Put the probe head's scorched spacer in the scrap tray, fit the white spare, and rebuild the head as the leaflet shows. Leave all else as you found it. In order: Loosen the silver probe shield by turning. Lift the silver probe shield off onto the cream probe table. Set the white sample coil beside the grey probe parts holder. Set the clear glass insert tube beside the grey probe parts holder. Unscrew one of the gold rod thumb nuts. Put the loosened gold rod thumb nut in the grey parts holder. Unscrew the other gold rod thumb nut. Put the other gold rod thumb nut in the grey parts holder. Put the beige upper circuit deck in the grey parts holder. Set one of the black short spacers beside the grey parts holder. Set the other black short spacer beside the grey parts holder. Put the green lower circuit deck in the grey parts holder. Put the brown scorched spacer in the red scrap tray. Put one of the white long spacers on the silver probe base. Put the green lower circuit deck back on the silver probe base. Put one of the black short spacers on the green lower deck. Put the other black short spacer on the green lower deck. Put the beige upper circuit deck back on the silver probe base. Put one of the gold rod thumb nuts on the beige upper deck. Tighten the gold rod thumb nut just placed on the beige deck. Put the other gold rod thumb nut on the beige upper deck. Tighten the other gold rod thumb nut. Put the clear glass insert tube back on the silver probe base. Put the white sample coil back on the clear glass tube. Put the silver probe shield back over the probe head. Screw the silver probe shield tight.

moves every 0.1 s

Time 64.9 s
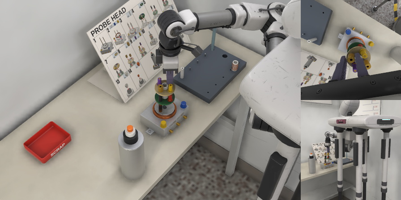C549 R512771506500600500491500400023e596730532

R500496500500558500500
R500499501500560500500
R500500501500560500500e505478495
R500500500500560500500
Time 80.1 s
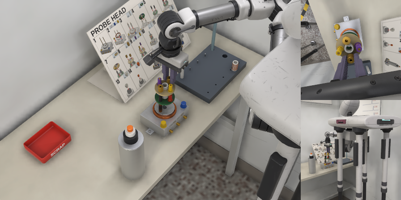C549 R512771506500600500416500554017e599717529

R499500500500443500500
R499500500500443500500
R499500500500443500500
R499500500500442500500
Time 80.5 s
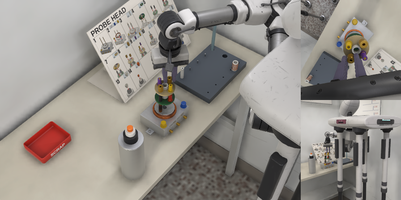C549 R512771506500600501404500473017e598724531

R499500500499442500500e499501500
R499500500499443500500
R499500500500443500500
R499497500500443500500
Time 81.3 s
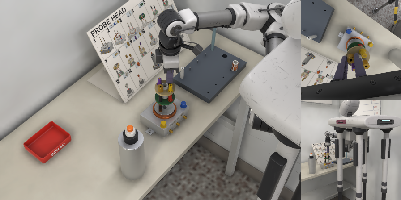C549 R512770506500600500507500400017e596732532

hold
R500490500e500490499
R501480501500501500500e505476497
R506479504500508500500e511468493
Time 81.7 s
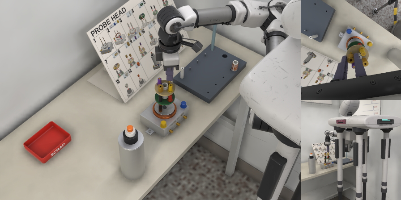C549 R512766506500600500506500400017e596727532

R513485508500517500500e520477492
R525494515500531500500e534489490
R535503523500544500500e546495486
R539512525500551500500e550497482
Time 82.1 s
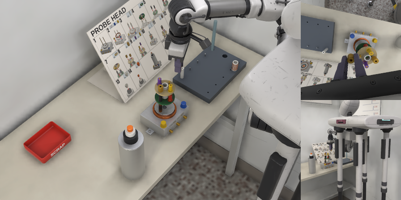C549 R522763512500600500464500407017e610720527

R538518524500552500500e548499480
R537523523500553500500e544499478
R536526522500553500500e540502478
R535530520500553500500
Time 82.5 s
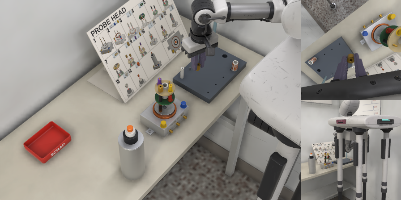C549 R538772521500600500408500460017e628720517

R533533519500553500500
R530535518500553500500
R525537517501553499500
R521542514501553499500
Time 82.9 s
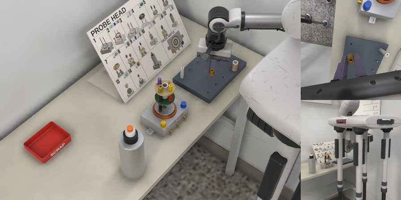C549 R550785528500600500404500527017e639723509

R517544510500552500500
R511538507500548500500
R505528504501541500500
R501518502501526500500
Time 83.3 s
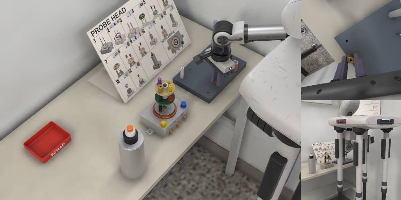C549 R556804532500600500452500588017e642729508

R500510500500512500500
R500505499
R500502499500501500514
R500501499500500500507
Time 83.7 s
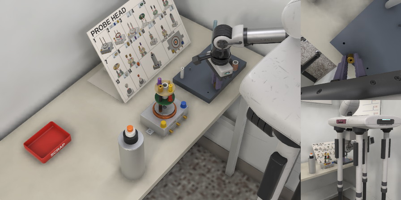C549 R556807532500600500462500593017e642730508

hold
R500501500
hold
hold
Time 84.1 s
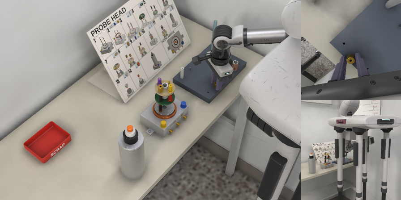C549 R556807532500600500462500593024e642730508

hold
hold
R500489500
R500477499500502500500
R496463496500510500500
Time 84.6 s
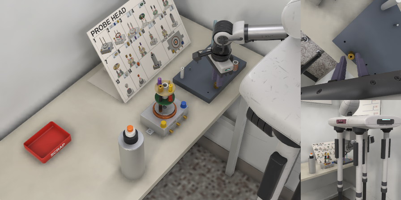C549 R556800531500600500465500594024e642728508

R491455493500521500500
R484453489500536500500
R479456485500547500500
R474461480500552500500
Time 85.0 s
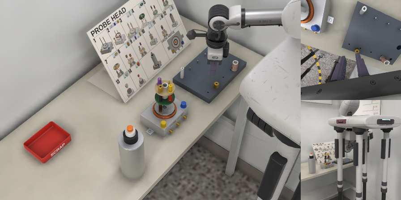C549 R550783527500600500511500599024e638715508

R470466477500554500500
R466470475500554500500e470473510
R464474475500553500500e468483514
R462478474499551501500e464491517
